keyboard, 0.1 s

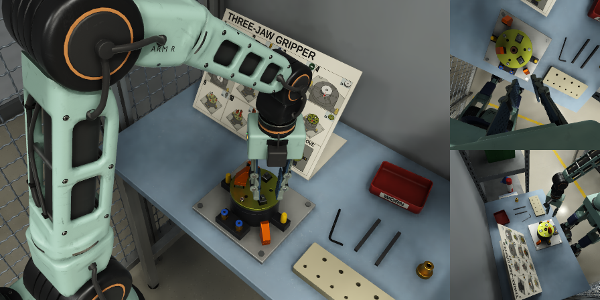R 90 681 514, 0 100 0, 100 0 0, 33. Base. Camera 867, 0 74 67, 100 -1 0

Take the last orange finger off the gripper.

> a5 r1 w9 e10 z3
